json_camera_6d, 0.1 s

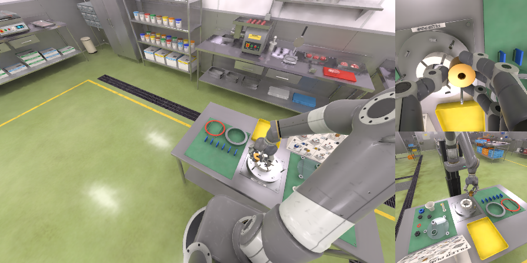R 374 156 824, 0 60 80, -75 -53 40, 42, tips 0 -32 175, 30 5 177, 0 33 178, -30 14 178. Base. Camera 910, 0 -60 -80
{"arm": {"position": [0.374, 0.156, 0.824], "rotation": [-0.660, 0.599, -0.452, -0.751, -0.528, 0.397], "gripper": 0.042, "thumb": [0.000, -0.032, 0.175], "index": [0.030, 0.005, 0.177], "middle": [0.000, 0.033, 0.178], "ring": [-0.030, 0.014, 0.178]}, "base": [0.000, 0.000, 0.000]}

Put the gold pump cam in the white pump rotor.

{"arm": {"position": [0.417, 0.156, 0.820], "rotation": [-0.681, 0.584, -0.441, -0.732, -0.545, 0.409], "gripper": 0.027, "thumb": [0.000, -0.016, 0.170], "index": [0.030, 0.003, 0.177], "middle": [0.000, 0.018, 0.174], "ring": [-0.030, 0.005, 0.174]}, "base": [0.000, 0.000, -0.001]}
